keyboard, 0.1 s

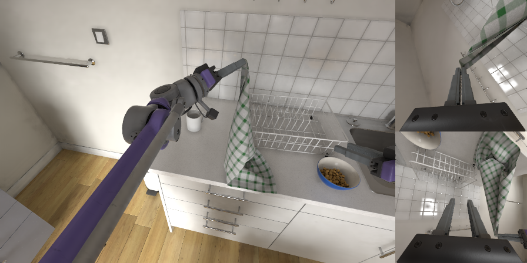R 408 395 348, -19 47 86, -98 0 -21, 30. L 119 233 521, 80 -15 58, -27 77 57, 2. Camera 707, 0 69 72, 100 0 0

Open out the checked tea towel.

L> r8 l1 x2
